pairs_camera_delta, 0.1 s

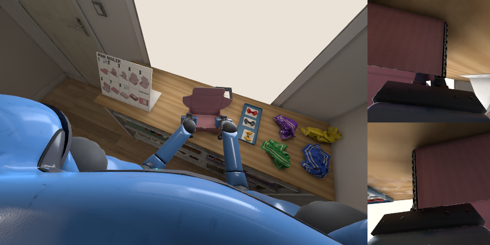R 245 -22 915, 4 -25 97, -100 -5 3, 13. L 35 -39 912, 4 -28 96, -100 -5 3, 16. Camera 824, 0 -47 -88

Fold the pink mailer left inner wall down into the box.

R: position x=-1 y=+4 z=+7 rotation rx=+1.5 ry=-0.3 rz=-0.9 grip=-10 | L: position x=+0 y=-2 z=+3 rotation rx=+0.3 ry=-0.2 rz=-0.3 grip=-10
